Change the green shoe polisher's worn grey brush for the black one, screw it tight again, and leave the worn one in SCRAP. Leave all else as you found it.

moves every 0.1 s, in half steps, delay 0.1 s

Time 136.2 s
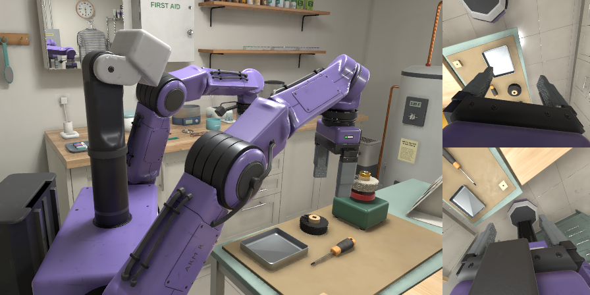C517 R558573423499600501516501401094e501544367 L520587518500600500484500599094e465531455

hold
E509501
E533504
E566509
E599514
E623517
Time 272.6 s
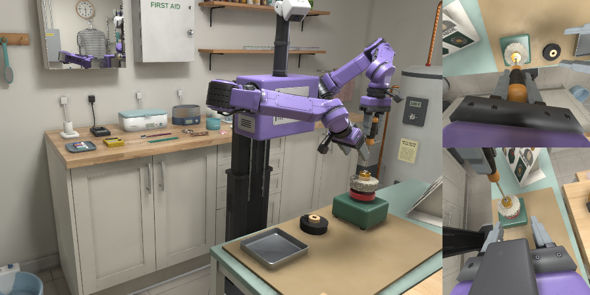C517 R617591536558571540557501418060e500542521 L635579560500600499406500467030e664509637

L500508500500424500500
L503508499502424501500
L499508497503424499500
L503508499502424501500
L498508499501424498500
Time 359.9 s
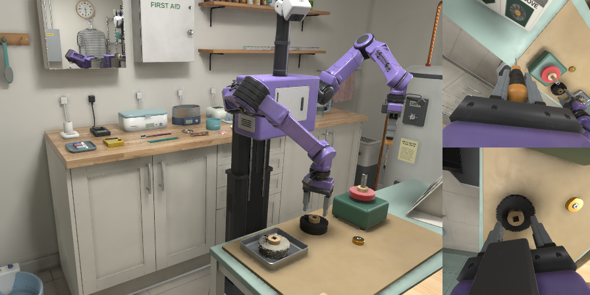C517 R587647539499600500585501448059e522540521 L669588595500600500457500410030e665504673

R501516503
R500522504
R501526503500500500496
R499526502
R499524502
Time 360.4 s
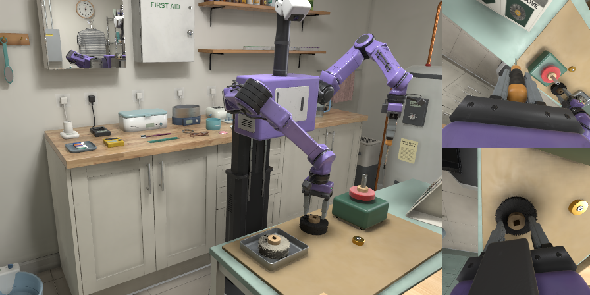C517 R587651539499600500585501448053e524542521 L669588595500600500457500410030e665504673

R501520503
R502516501
hold
hold
hold
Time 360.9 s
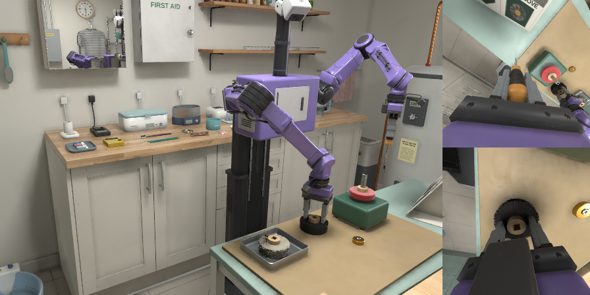C517 R587654540499600500585501448053e526544521 L669588595500600500457500410030e665504673

hold
R499500502500500500460
R499500502500500500460
R499500502500500500460
R500500500500500500490
R500500500500500500490
R500500500500500500490
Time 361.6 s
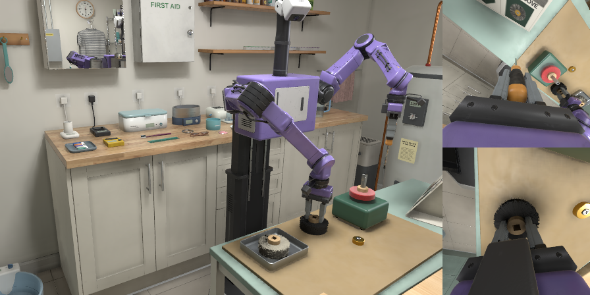C517 R587654540499600500585501448039e526544521 L669588595500600500457500410030e665504673

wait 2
R500488500e489496499
R502476501e487488500
R502456501e486480502
R504440502e480464504
R507422504e477454506
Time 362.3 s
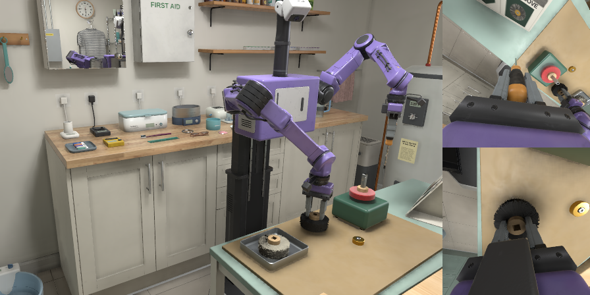C517 R588650540499600500585501448039e524543521 L670588595500600500457500410030e665504673

R511410505e479450510
R516402508500506500500e487448513
R522400509500510500500e492444516
R530400511500516500500e502446519
R537398512500518500500e507446521
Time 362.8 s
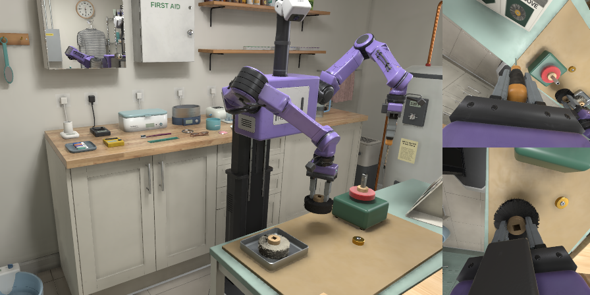C517 R590632541499600500584501445039e521533522 L669588595500600500457500410030e665504673

R540400514500518500500e512448524
R544400515500518500500e516448526
R544402515500520500500e518450527
R544402515500520500500e520452528
R549410518500520500500
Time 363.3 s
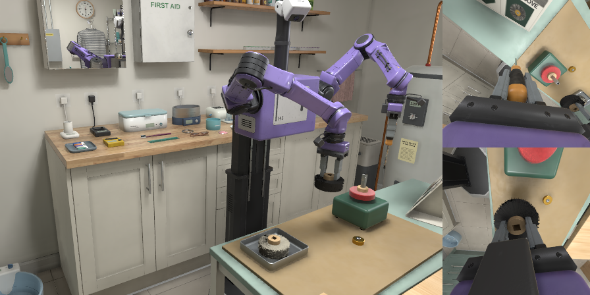C517 R598615543499600500577501436039e523523527 L669588595500600500457500410030e665504673

R557424524500518500500
R570446531500518500500
R582466537500518500500
R591484541500518500500e587496532
R595494543500518500500e590504534
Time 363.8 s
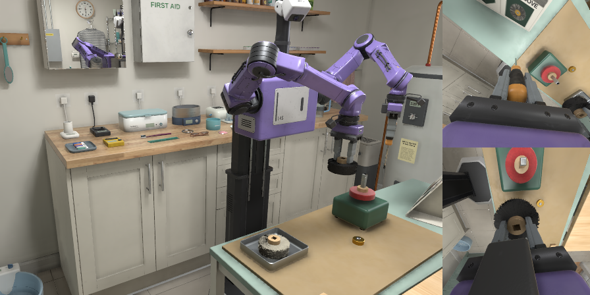C517 R611600548499600500567501426039e532515533 L669588595501600500457500410030e665504673

R596500544501518498500e592512535
R595506543501518498500e588516538
R585512540501516498500
R574516535
R558516527499506497500
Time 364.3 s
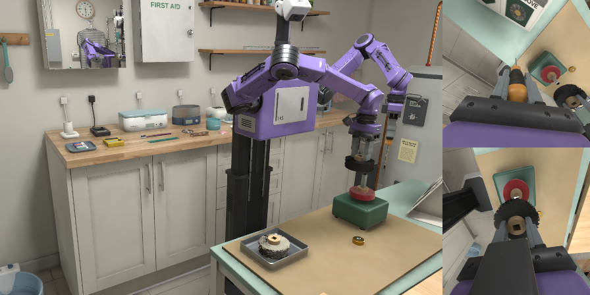C517 R629601557498600501557501418039e550517541 L670588595500600500457500410030e665504673

R545514518
R526510511
hold
hold
hold
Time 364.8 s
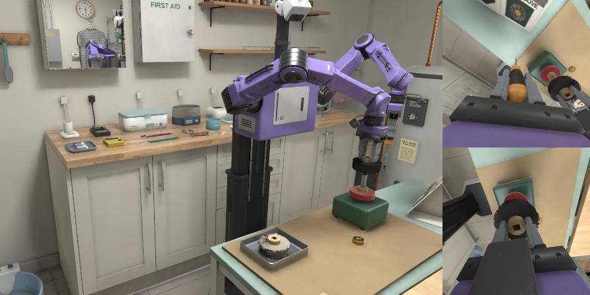C517 R636604560499600500556501417039e557520545 L670588595500600500457500410030e665504673

hold
R500500500
R498504499
R498508499
R498512499
R498512499
R498512499
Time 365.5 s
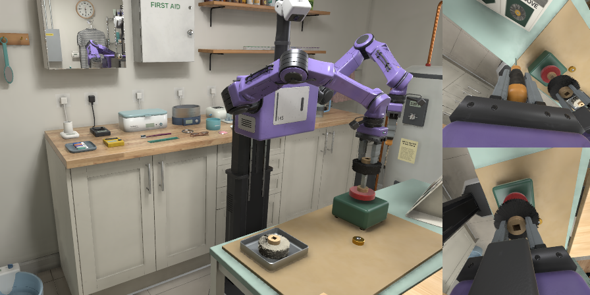C517 R636605560499600500556501417039e558520545 L669588595500600500457500410030e665504673

R498512499
R500512500
R500512500
R500512500
R500512500
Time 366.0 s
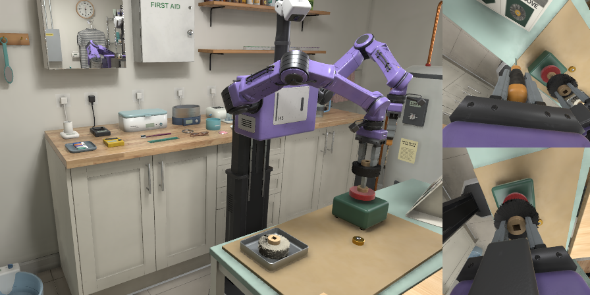C517 R636607560499600500556501417039e558521545 L670588595500600500457500410030e665504673

R497512501
R499512502
R500512500
R502514501
R502512501
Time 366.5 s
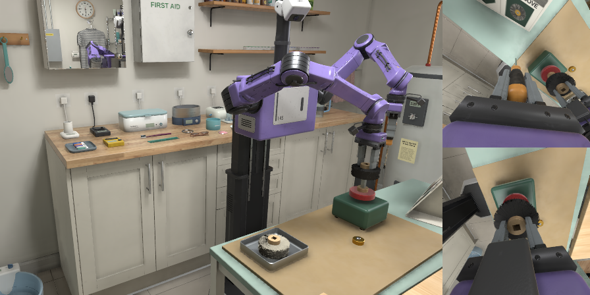C517 R636610560499600500556501417039e559522545 L669588595500600500457500410030e665504673

R500512500
R500512500
R500512500
R499512502
R499512502e501512494
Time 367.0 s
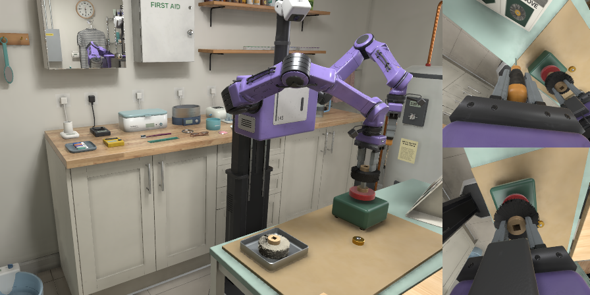C517 R636613560499600500556501417039e560523545 L669588595500600500457500410030e665504673

R499512502e503512495
R500512500
R500510500
R501510498
R502512501
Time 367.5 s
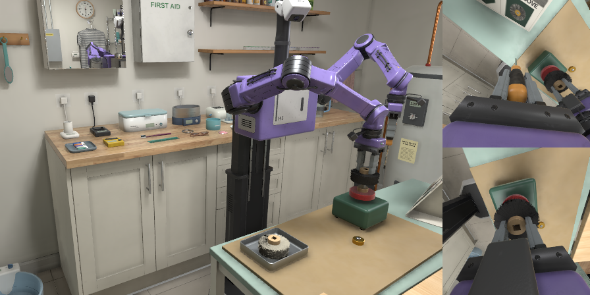C517 R636615560499600500556501417039e560525544 L669588595500600500457500410030e665504673

R502512501
R500512500
R500512500
R502514501
R500514500
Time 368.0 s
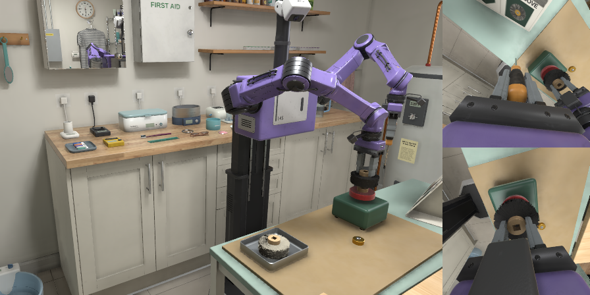C517 R636617560499600500556501417039e561526544 L669588595500600500457500410030e665504673

R500512500
R500512500
R500512500
R500512500
R500512500
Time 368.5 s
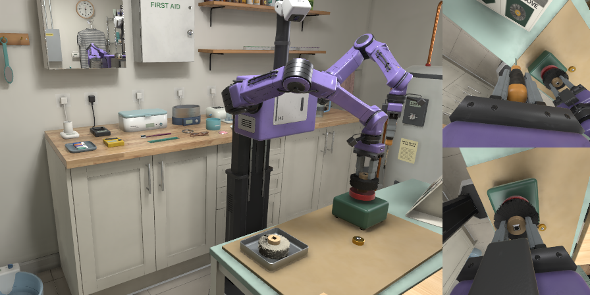C517 R636620560499600500556501417039e561528544 L669588595500600500457500410030e665504673

R500512500
R500512500
R500512500
R500516500
R500500500
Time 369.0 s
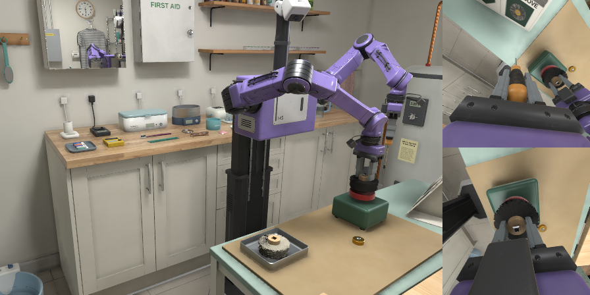C517 R636621560499600500556501417039e562528544 L669588595501600500457500410030e665504673

hold
hold
hold
hold
hold
R500500500500500500519
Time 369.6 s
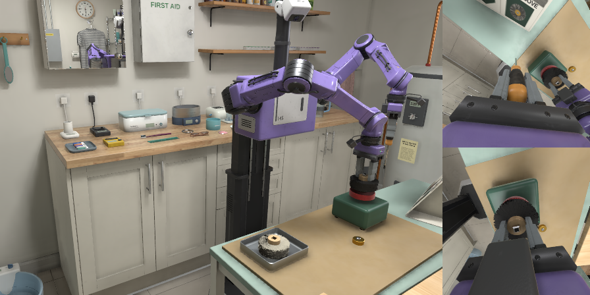C517 R636621560499600500556500417039e562528544 L669588595500600500457500410030e665504673

hold
hold
hold
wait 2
R498488499
R498476499
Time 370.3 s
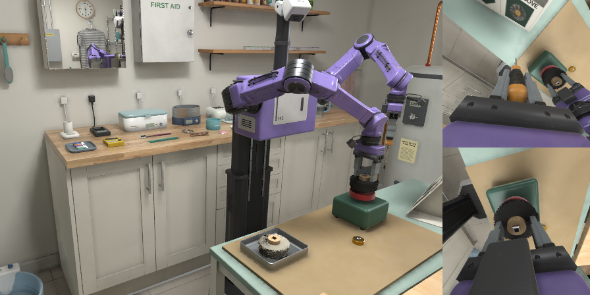C517 R636621560499600500556500417058e562528544 L669588595500600500457500410030e665504673

R498458495
R497446492502500501500
R493442479
R487446464
R476462441
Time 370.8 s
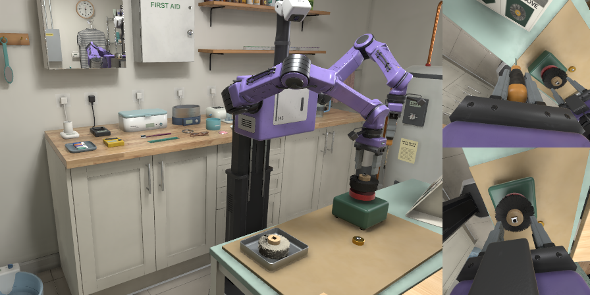C517 R636614558499600501556501417058e559524544 L670588595500600500457500410030e665504673

R467480423e457500465
R460498410e454508459
R456508404e452514458
R455514399e451516460
R455518399e456520462
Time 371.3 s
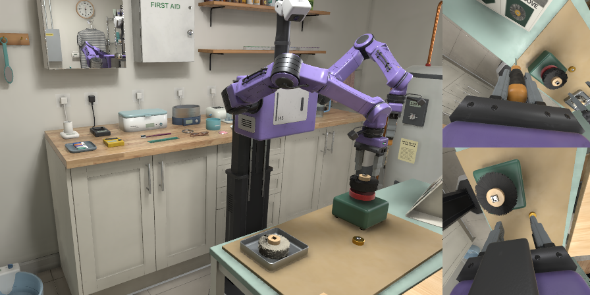C517 R629610542499600501556501417058e551524537 L669588595500600500457500410030e665504673

R456522400e459522466
R458528405e463526468
R463540419e471532472
R469554433
R479572453
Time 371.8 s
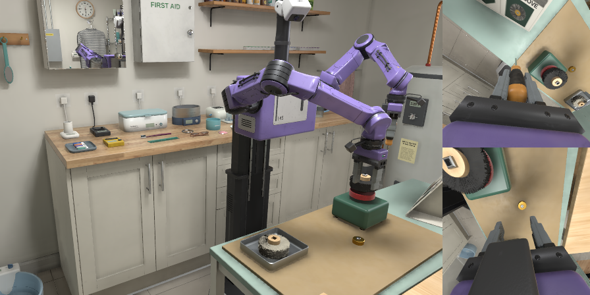C517 R621616524499600501556502417058e543528530 L669588595500600500457500410030e665504673

R486586470
R493600483
R496606489e520558492
R498610490e521566493
R497610492e522568496
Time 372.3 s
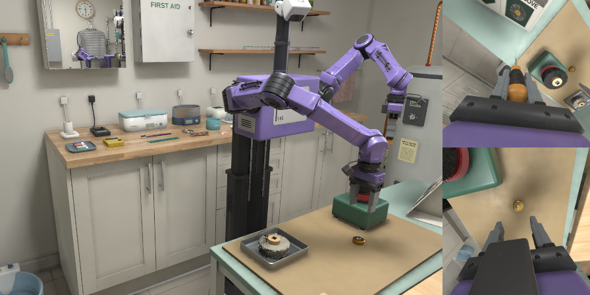C517 R619634518499600501556502417058e544538528 L670588595500600500457500410030e665504673

R499602493e522564500
R498590495e521558502
R500570496e514546503
R499552497e514536503
R501532498e508524502
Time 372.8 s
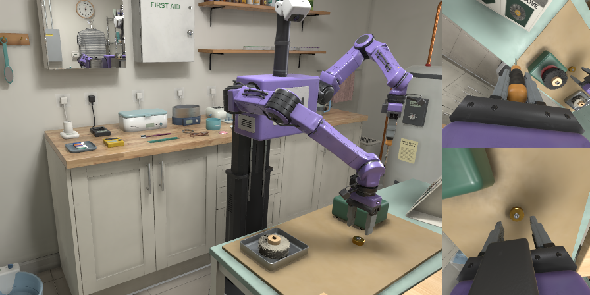C517 R619652517499600501556502417058e548550528 L670588595500600500457500410030e665504673

hold
hold
hold
hold
R500504500
R500508500500500500497
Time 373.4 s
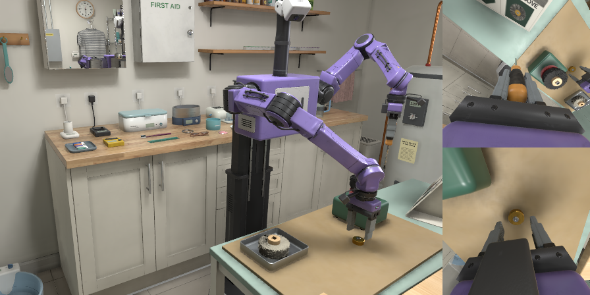C517 R619655516499600501556501417058e549553528 L669588595500600500457500410030e665504673

R500514500
R500518500
R500522500
R499524502500500500496
R499524502
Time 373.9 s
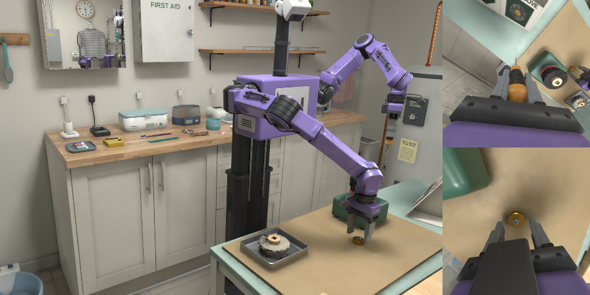C517 R619658516499600501556502417051e550555528 L669588595500600500457500410030e665504673

R499524502
R500520500
R500516500
hold
hold
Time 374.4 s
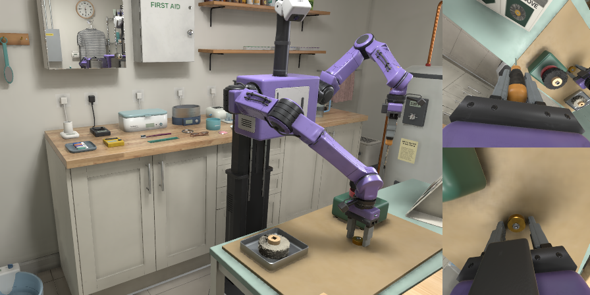C517 R619662517499600501556502417051e551557529 L669588595500600500457500410030e665504673

hold
R500500500
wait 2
R500500500500500500460
R500500500500500500460
R500500500500500500460
R500500500500500500490
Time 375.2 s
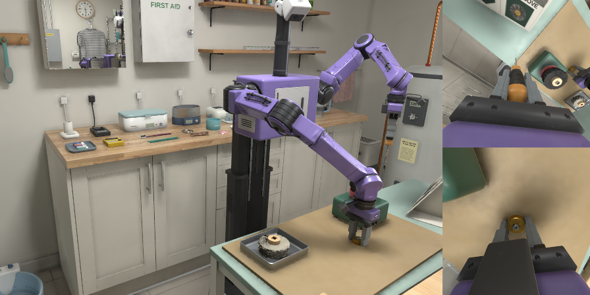C517 R619662516499600501556502417037e551558529 L669588595500600500457500410030e665504673

R500500500500500500490
R500500500500500500490
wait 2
R500490500
R500478500
R500460500
R500446500
R499428502e484454492
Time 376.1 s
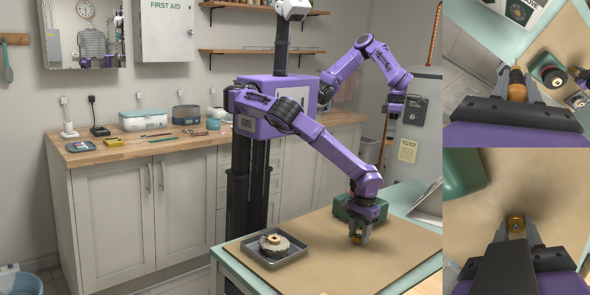C517 R619659516499600501556501417038e551556529 L670588595500600500457500410030e665504673

R500418504e479450492
R499408506e479444494
R501402507e475440496
R497400505
R497402505
